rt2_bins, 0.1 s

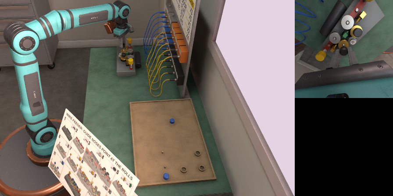R 665 173 123, 0 0 -100, -84 -54 0, 25. Base. Camera 192 -1101 1018, 32 63 -71, 90 -44 2

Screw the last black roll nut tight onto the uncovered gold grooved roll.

0 128 128 128 128 128 128 255 128 128 128
